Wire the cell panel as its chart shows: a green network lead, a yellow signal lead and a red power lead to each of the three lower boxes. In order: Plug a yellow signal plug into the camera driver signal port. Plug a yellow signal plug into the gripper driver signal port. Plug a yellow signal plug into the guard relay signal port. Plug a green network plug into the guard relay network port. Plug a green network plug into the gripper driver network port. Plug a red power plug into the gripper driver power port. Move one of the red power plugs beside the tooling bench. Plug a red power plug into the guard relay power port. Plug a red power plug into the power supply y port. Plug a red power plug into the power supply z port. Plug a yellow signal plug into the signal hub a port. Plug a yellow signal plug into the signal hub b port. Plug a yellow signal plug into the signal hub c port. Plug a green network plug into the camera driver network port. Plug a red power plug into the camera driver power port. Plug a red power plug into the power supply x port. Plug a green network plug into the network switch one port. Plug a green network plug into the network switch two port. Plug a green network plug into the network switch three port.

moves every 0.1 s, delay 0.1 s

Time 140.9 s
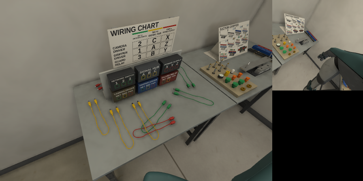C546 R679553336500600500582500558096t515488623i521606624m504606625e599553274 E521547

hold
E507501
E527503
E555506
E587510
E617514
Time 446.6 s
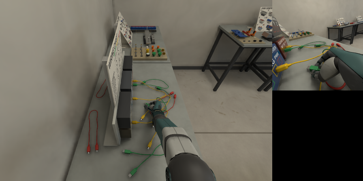C545 R524673381447566553571500571004t516533622i516560623m507544572e533585263 E592546

Rt500510497i501491497m500500497
R499499500t502519493i503482493m500500497
Rt504530486i505472486m500500497
Ri505471485m500500497
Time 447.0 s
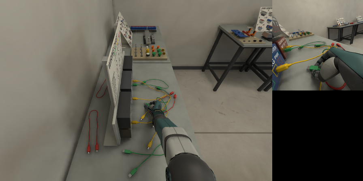C545 R524673381447566553571500571002t516534622i518559623m507544568e533585263 E592546

Rt504531485i504470484m500500497
Rm500500497
R500500499
Rm500501498
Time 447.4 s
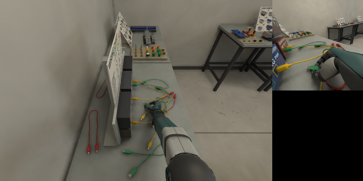C545 R524673381447566553571500571002t515535622i517559623m507544564e533585263 E592546

hold
hold
R500497500
R500494500
R500490499
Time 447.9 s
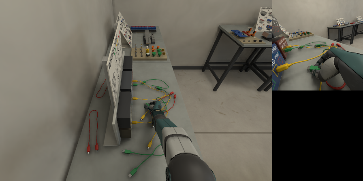C545 R524673381447566553571500571002t515535622i517559623m507545563e533585263 E592546

R499487497
R496484496500500500500
R494483496500499500500
R491483495
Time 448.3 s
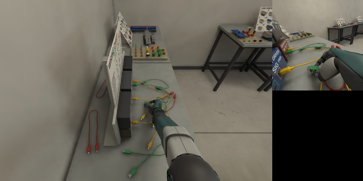C545 R523668380447566553571500571002t515535622i517559623m507545563e532581261 E592546

R489484494499499501500
R489486494500499501500
R490489494500499501500t505531485
R492492496
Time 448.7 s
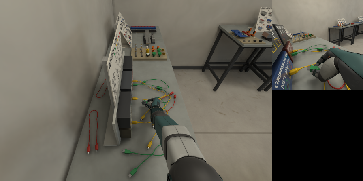C545 R519661378445566552569501572002t515535622i517559623m507545563e531576258 E592546

R493494497
R496496498500499500500
hold
hold
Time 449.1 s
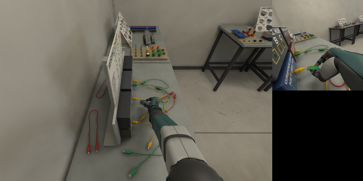C545 R517659377444565552569501573002t515535622i517559623m507545563e530573257 E592546

hold
B507500500
B521500500
B536500500
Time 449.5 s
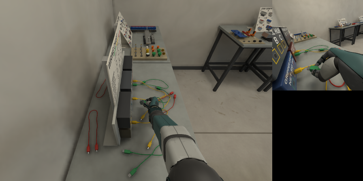C545 R517659376445566551569501573002t515535622i517559623m507545563e530573257 E592546

B542500500
Rt506531485 B536500500
B522500501
B512500504
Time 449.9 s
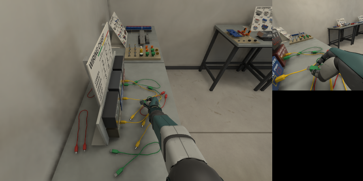C545 R516659377444565551569501573002t516535622i517559623m507545563e528573257 E592546

B516500514
B531501527
R502500500 B546502539
R501500500 B555502545
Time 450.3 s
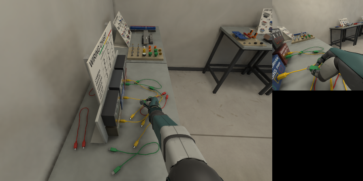C545 R517659377445565551569501573002t516535622i517559623m507545563e529573257 E592546

B557502547
B553502545
B544502538
B531501526
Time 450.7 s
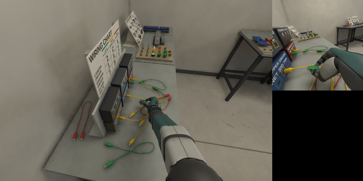C545 R516659377444565551569501573002t516535622i517559623m507545563e528573257 E592546

B515500511
R500499499
B500500500
B501500502
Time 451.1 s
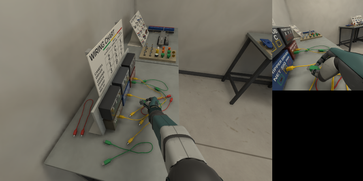C545 R516659376444565551569501573002t516535622i517559623m507545563e530573257 E592546

B503500503
B504500504
R500500500 B505500505
B506500506
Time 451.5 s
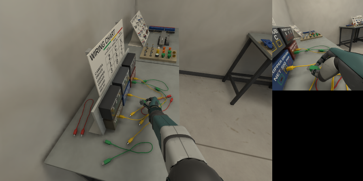C545 R516659376444565551569501573002t516535622i517559623m507545563e530573257 E592546

B507500506
B507500506
B508500507
B509500508
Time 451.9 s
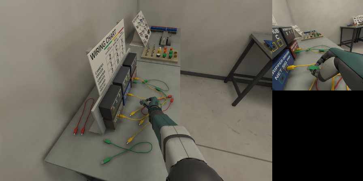C545 R516659376444565551569501573002t516535622i517559623m507545563e530573257 E592546

B510500508
B510500508
B510500509
B511500509
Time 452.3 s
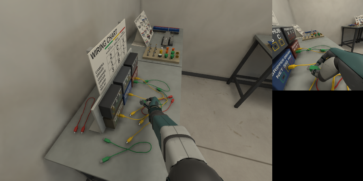C545 R516659376444565551569501573002t516535622i517559623m507545563e530573257 E592546

B511500509
B511500509
B511500510
B511500510
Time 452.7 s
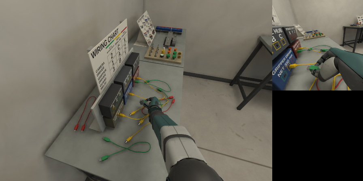C545 R516659376444565551569501573002t516535622i517559623m507545563e530573257 E592546

B511500510
B511500509
B511500509
B511500509
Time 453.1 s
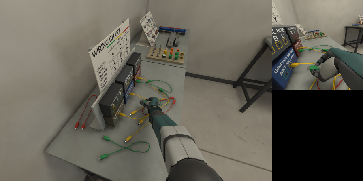C545 R516659376444565551569501573002t516535622i517559623m507545563e530573257 E592546

B510500509
B509500508
B509500507
B509500507
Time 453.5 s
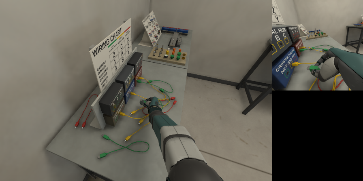C545 R516659376444565551569501573002t516535622i517559623m507545563e530573257 E592546

B508500506
B506500506
B505500505
B505500504
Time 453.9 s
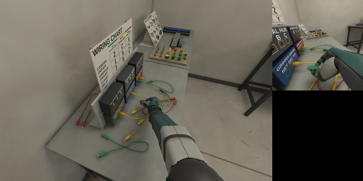C545 R516659376444565551569501573002t516535622i517559623m507545563e530573257 E592546

B505500503
B504500503
hold
hold
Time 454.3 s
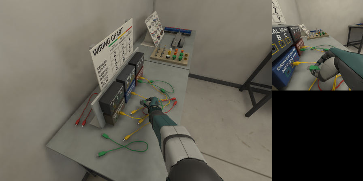C545 R516659376444565551569501573002t516535622i517559623m507545563e530573257 E592546

B500500500
hold
hold
hold
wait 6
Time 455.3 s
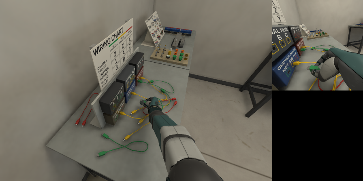C545 R516659376444565551569501573002t516535622i517559623m507545563e530573257 E592546

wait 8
E505502
E524509
E554522
E589536
E618548
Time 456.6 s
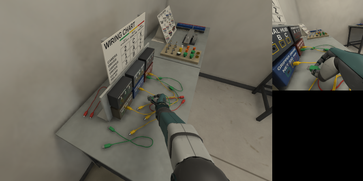C548 R534658374451565558577501564002t516535622i517559623m507545563e533572254 E599549

E637555
E641556
E631552
E607543
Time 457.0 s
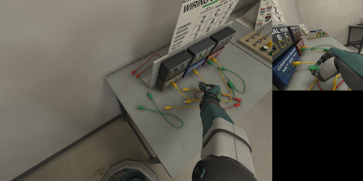C561 R606654339489565575599501514002t516535622i517559623m507545563e542568238 E631561

E573529
hold
hold
hold
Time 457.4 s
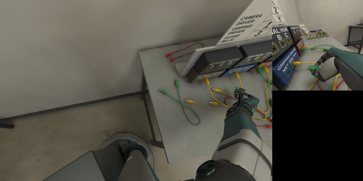C568 R634652305512565575598501483002t516535622i517559623m507545563e541566228 E648569

hold
hold
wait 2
B496500498
B486500492
